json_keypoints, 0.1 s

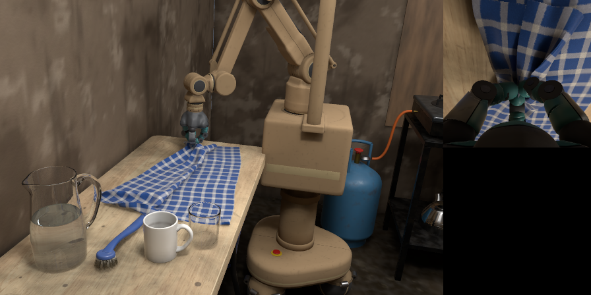R 409 292 63, 2 -1 -100, -93 37 -3, 2, tips 0 -10 113, 11 6 114, -10 6 114. Camera -14 1713 592, 20 -91 -35, -97 -23 4
{"arm": {"points": [405.9, 293.5, 182.6, 419.0, 287.8, 62.9, 398.6, 296.1, 62.3], "thumb": [0.0, -10.0, 112.7], "index": [11.2, 6.5, 114.2], "middle": [-9.7, 5.6, 114.0]}}

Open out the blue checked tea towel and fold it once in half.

{"arm": {"points": [406.1, 293.7, 164.1, 418.3, 288.4, 44.5, 399.7, 295.9, 43.9], "thumb": [0.0, -4.7, 108.3], "index": [-1.7, -1.1, 101.0], "middle": [3.0, -1.4, 100.8]}}
